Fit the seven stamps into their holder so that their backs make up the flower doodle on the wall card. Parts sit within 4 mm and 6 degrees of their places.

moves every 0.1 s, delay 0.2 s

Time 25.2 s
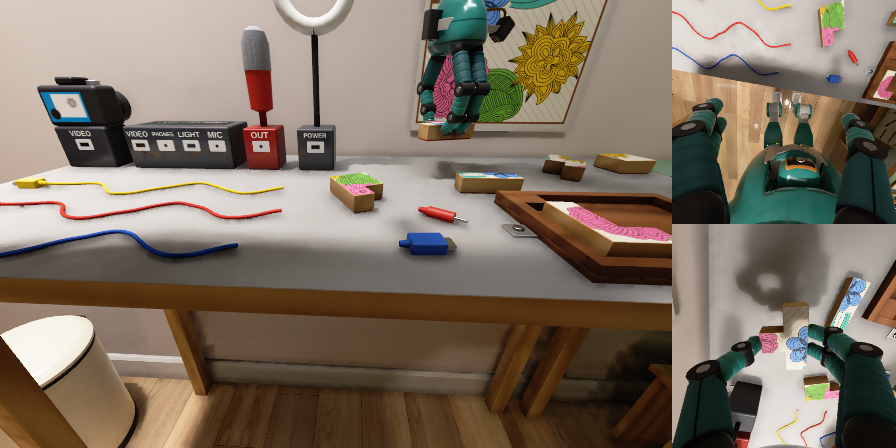C527 R542511356500600499529499404046t500468645i512531646m488531646e593462303 L484472294500600500600500506126t500575645i512426647m488426647e413436293

R504500491500483500500
R504500491499483500500
R504500491499483500500
R504499491500483500500
R503499491500482500500
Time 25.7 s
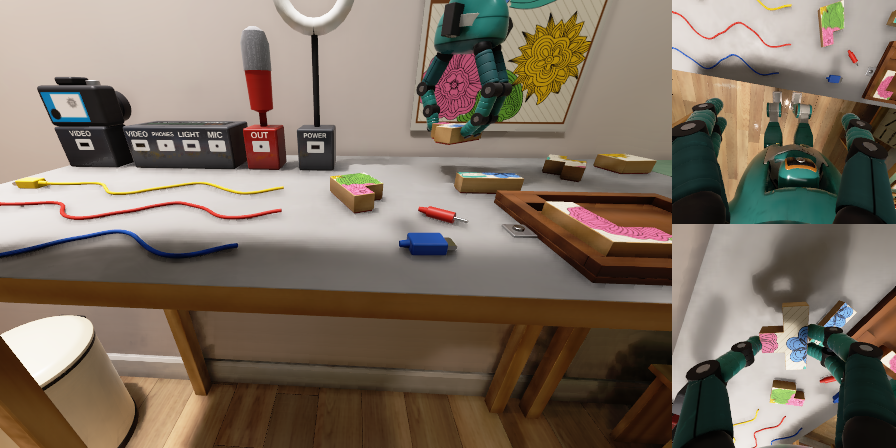C527 R544511351500600500559499419046t500468645i512531646m488531646e598462300 L484472294500600500600500506126t500575645i512426647m488426647e413436293

R504500492500482500500
R504501492500483500500
R505501491499483500500e508496495
R505500491499483500500
R504499491500483500500
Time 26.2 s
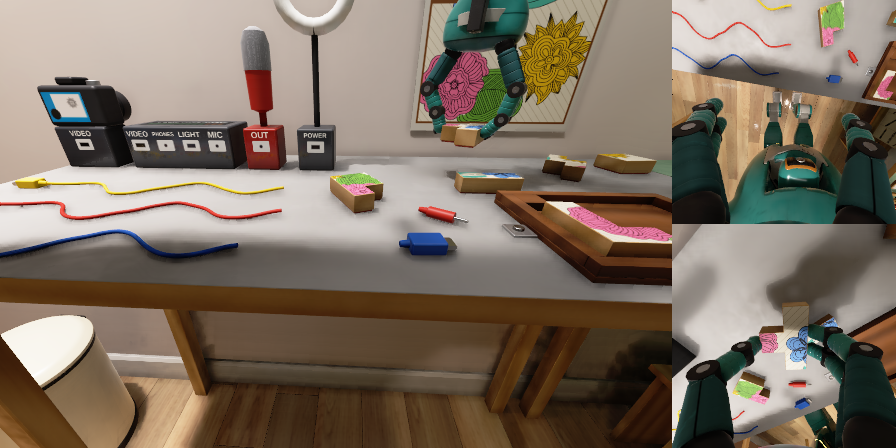C527 R546511347500600500582500443046t500468645i512531646m488531646e602462298 L484472294500600500600500506126t500575645i512426647m488426647e413436293

R504500490500482500500
R504500490500482500500
R504500491500483501500
R505500492500483501500
R505500492500482500500
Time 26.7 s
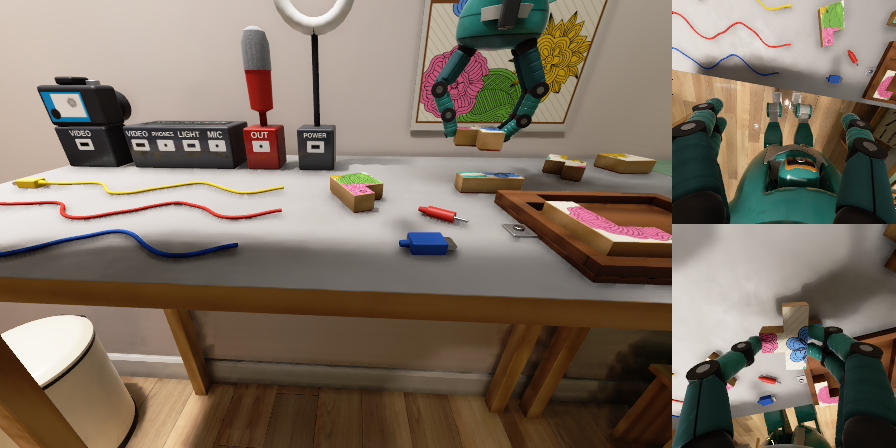C527 R548511341501600500596499473046t500468645i512531646m488531646e606461295 L484471294500600500600500506126t500575645i512426647m488426647e413436293

R504499491500483500500
R504499491499483500500
R504500492499483500500
R504500492500482500500
R504500491500482500500
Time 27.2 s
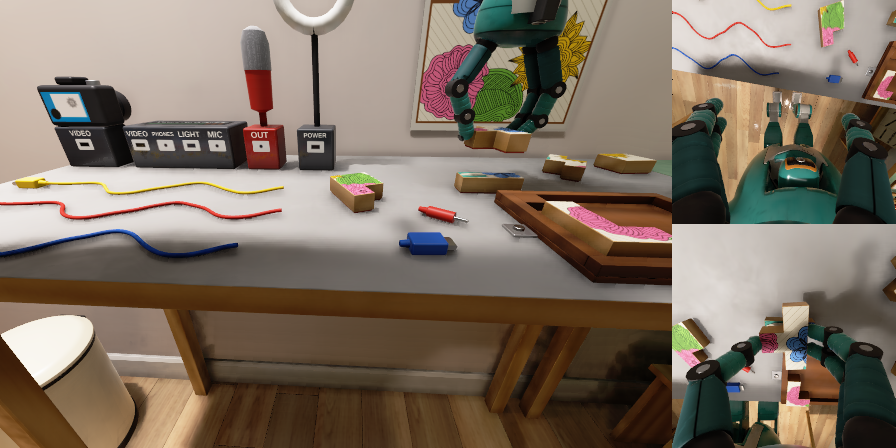C527 R551511336500600500600500506046t500468645i512531646m488531646e610461292 L484471294500600500600500506126t500575645i512426647m488426647e413436293

R504500491500483500500
R503500491500483500500
R503500491500482500500
R504500491500483500500
R505500491500483500500
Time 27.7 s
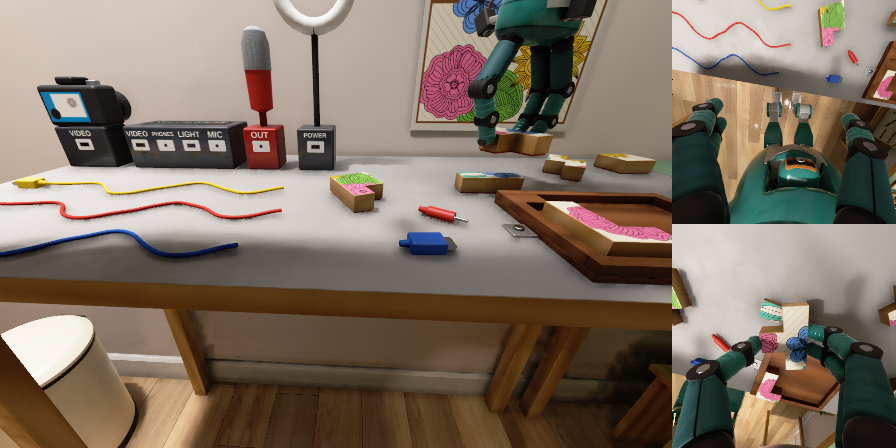C527 R553511332500600500592500539046t500468645i512531646m488531646e614460289 L484471294500600500600500506126t500575645i512426647m488426647e413436293

R505500491500483500500
R504500491500482500500
R504499491499482500500e506496494
R504499491499483500500
R504499491500483500500
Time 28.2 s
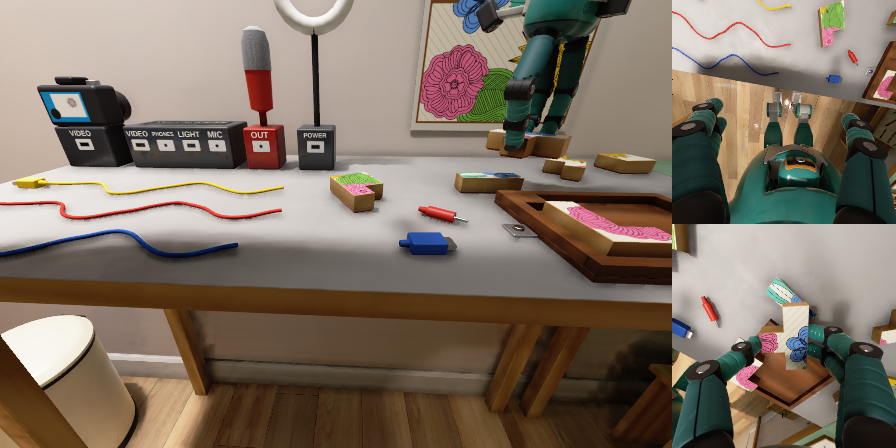C527 R555511327500600500574500567046t500468645i512531646m488531646e617460285 L484471294500600500600500506126t500575645i512426647m488426647e413436293

R504500491500482500500
R504500491500483500500
R504500491500483500500
R504500492500483500500
R505500491500482500500
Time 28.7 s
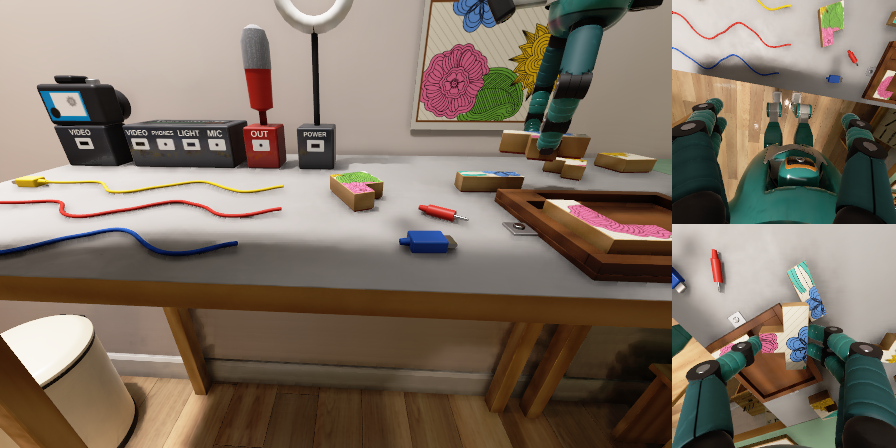C527 R557510322500600500548500588046t500468645i512531646m488531646e620457283 L484470294500600500600500507126t500575645i512426647m488426647e413435293

R505500491500482500500
R504500491500483500500
R504501490499484500500
R507502485499489500500e508492488
R509504481
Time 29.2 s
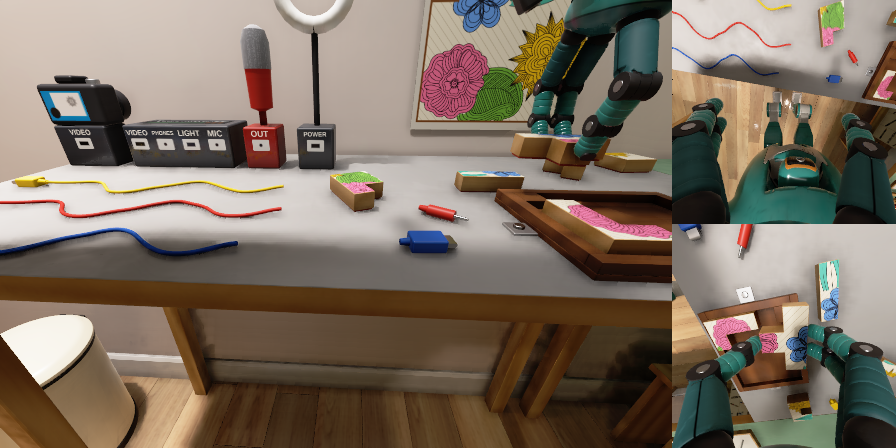C527 R559510317500600501516499599046t500468645i512531646m488531646e623457279 L484470294500600500600500507126t500575645i512426647m488426647e413435293

R507512484500499500500
R504520490
R502514496
hold
hold
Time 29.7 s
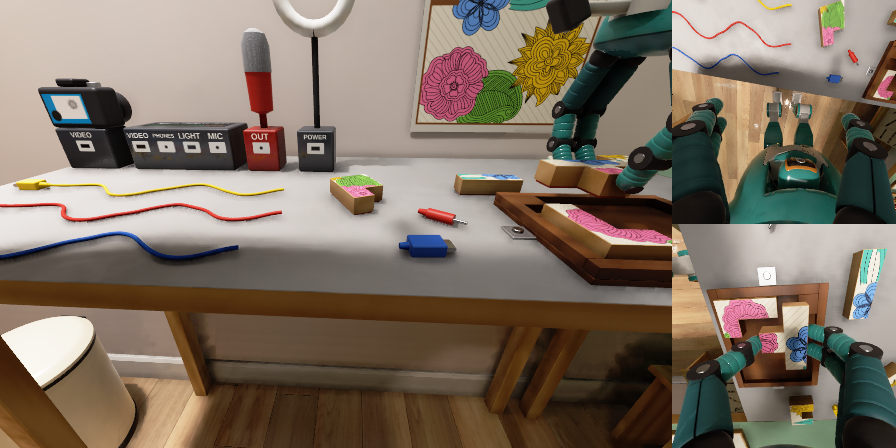C527 R563517309500600500506500600046t500468645i512531646m488531646e627456272 L484472294500600500600500506126t500575645i512426647m488426647e413436293

hold
R500500500
R499501499500500501500
R499502498499500501500
R499502498
R498503499
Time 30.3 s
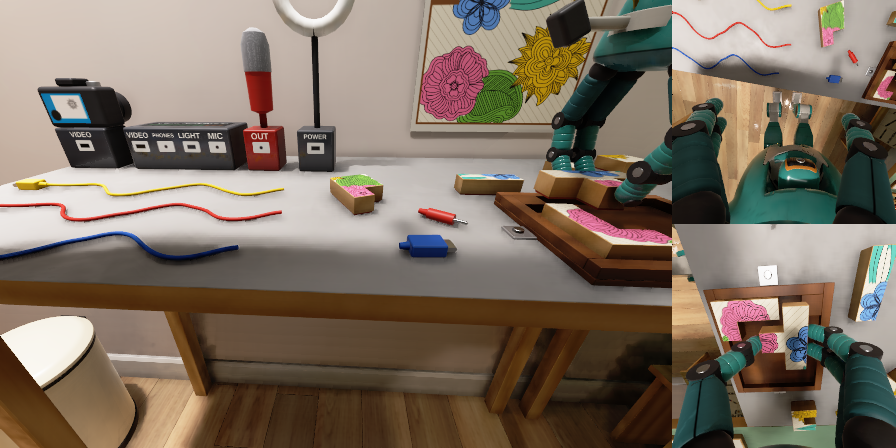C527 R563519308500600500507501600046t500468645i512531646m488531646e628457271 L484472293500600500600500506126t500575645i512426647m488426647e413436293

R499504499
R500504500
R500505500
R500505500
R500505500
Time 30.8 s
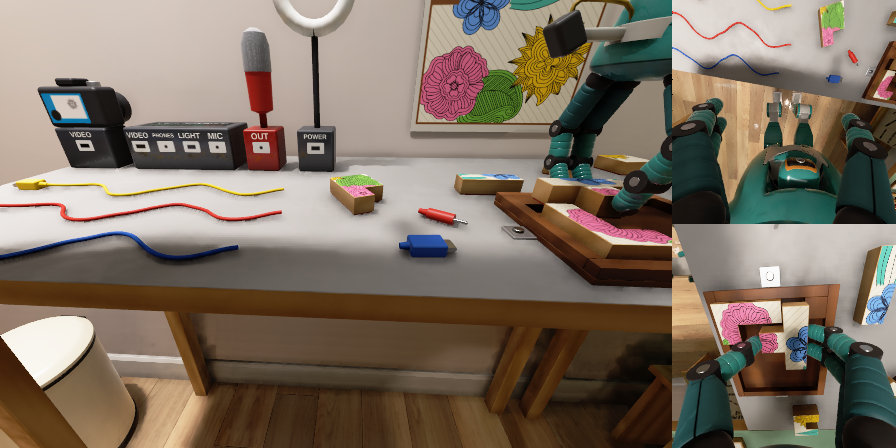C527 R562520308499600499507501600046t500468645i512531646m488531646e628458272 L484472293500600500600500506126t500575645i512426647m488426647e413436293

R500504500
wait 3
R500500500
R500501500
R500502500
R500502500
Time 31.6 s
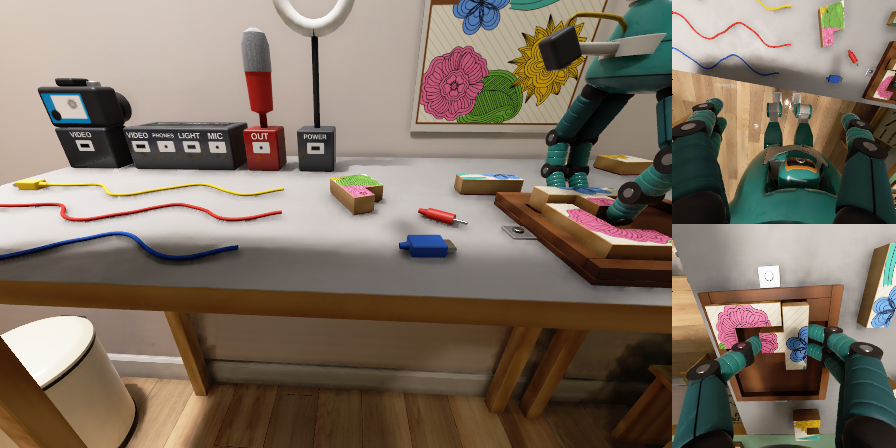C527 R562522308499600499507501600046t500468645i512531646m488531646e628459272 L484472293500600500600500506126t500575645i512426647m488426647e413436293

R499502500
R499502500
R499502500
R499501500
R499501501
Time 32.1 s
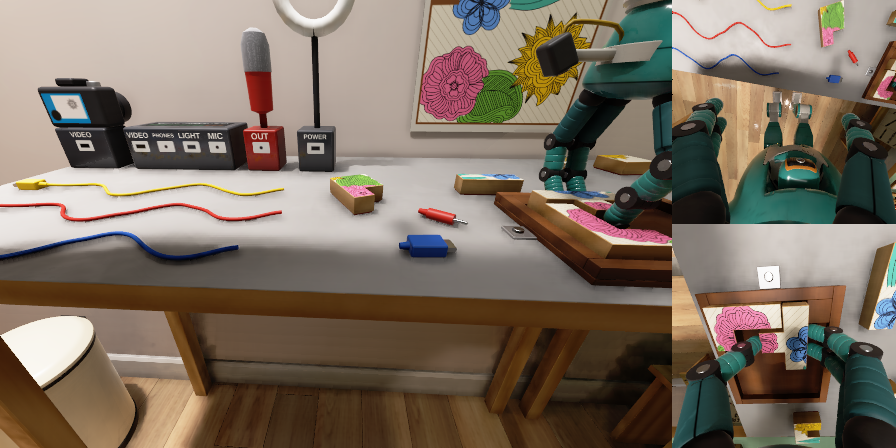C527 R562524308499600499507501600046t500468645i512531646m488531646e627459272 L484472293500600500600500506126t500575645i512426647m488426647e413436293

R499500501
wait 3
Rt500507499i500495499m500495499
Rt500499500i500499500m500499500
Rt500499500i500502500m500502500
Rt500498500i500503500m500503500
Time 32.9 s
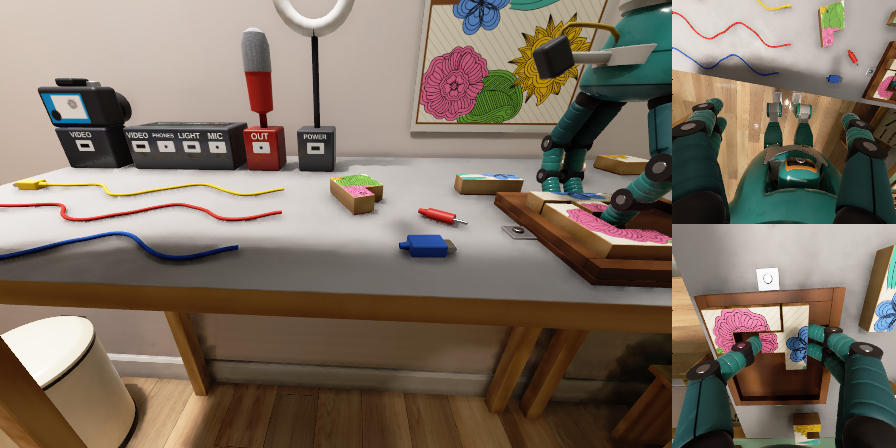C527 R562524308499600499507501600047t500468645i512531646m488531646e627460273 L484472293500600500600500506126t500575645i512426647m488426647e413436293

Rt500497500i500504500m500504500
Ri500504500
hold
hold
Rm500501500
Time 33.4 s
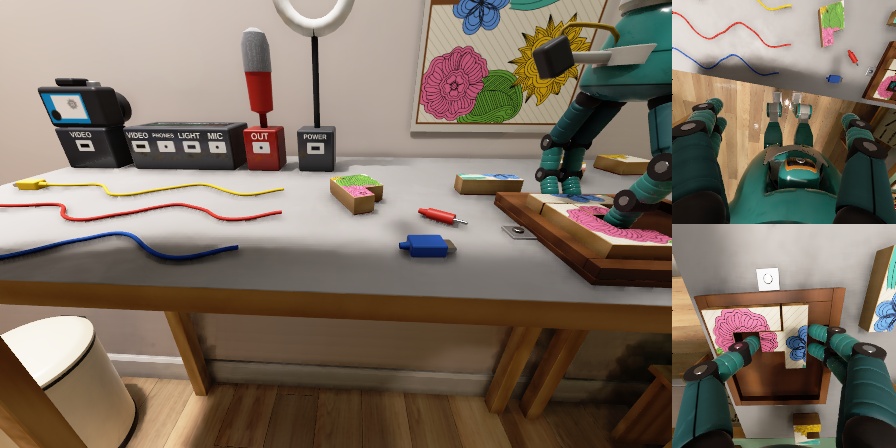C527 R562524308499600499507501600054t500464645i512535646m488535646e627460273 L484472293500600500600500506126t500575645i512426647m488426647e413436293

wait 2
R500486499
R499473499501501500500
R494471501501504500500t500499500
R488476504500508500500m500501500
R482485508499512500500
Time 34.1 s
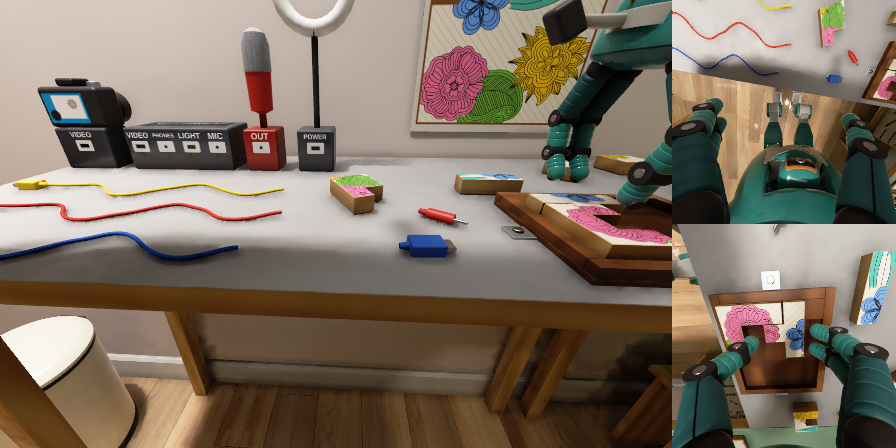C527 R561517308499600500508500600056t500463645i512536646m488536646e627457272 L484472293500600500600500506126t500575645i512426647m488426647e413436293

R478493511500515500500t500499500i500501500
R476498511500516499500m500501500
R475500510500517499500t500499500m500502500e481504523
R475501509500517500500t500499500
R475500509500517500500t500498500i500502500
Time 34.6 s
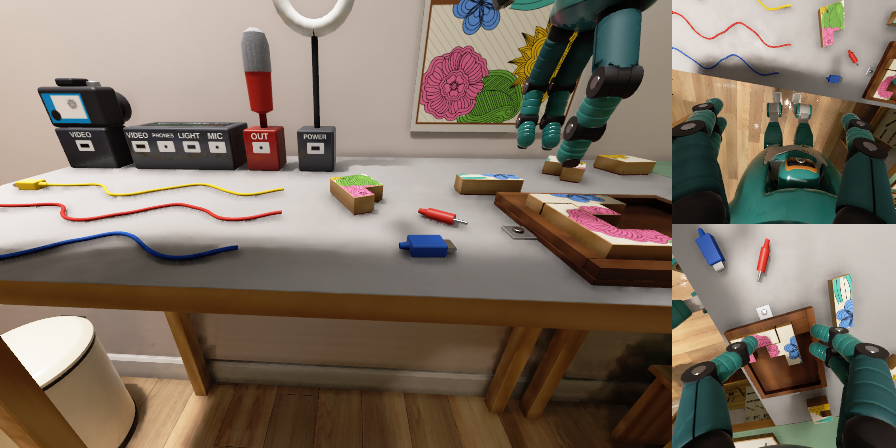C527 R550511313500600500533500595058t500462645i512537646m488537646e620459282 L484472293500600500600500506126t500575645i512426647m488426647e413436293

R475499510500517500500
R476500510500516500500m500501500
R476500510501516500500
R476501510501517500500t500499500i500501500m500502500
R476500510500517500500
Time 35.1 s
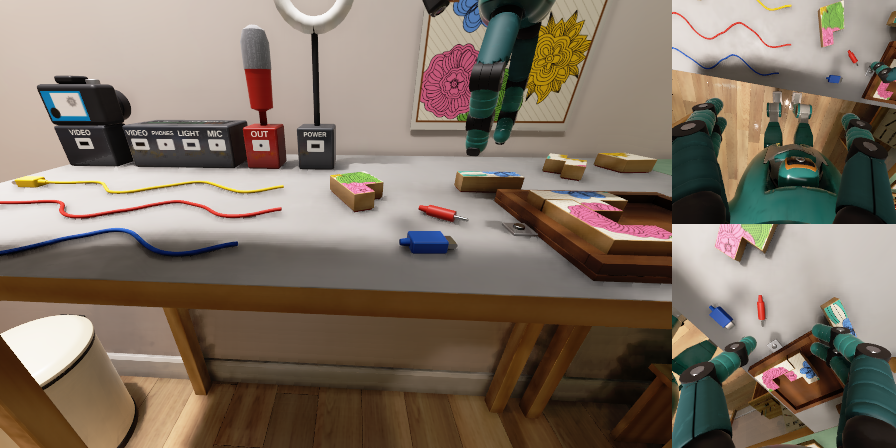C527 R536509319500600499560500580061t500460645i512539646m488538646e608460294 L484470294500600500600500507126t500575645i512426647m488426647e413435293

R477499510500516500500t500499500i500502500
R476499510501516500500t500499500
R476500510501517500500t500499500
R476500509500517500500
R476500509500516500500
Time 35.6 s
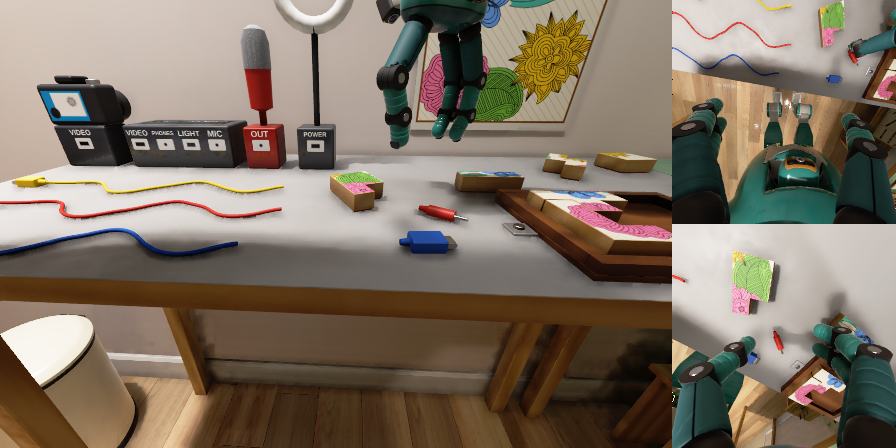C527 R523509324500600500582500557064t500459645i512540646m488540646e595461302 L484471294500600500600500507126t500575645i512426647m488426647e413435293

R475502510501513500500
R475505510501509501500
R480514508501505501500
R487522506
R494516503500500500500
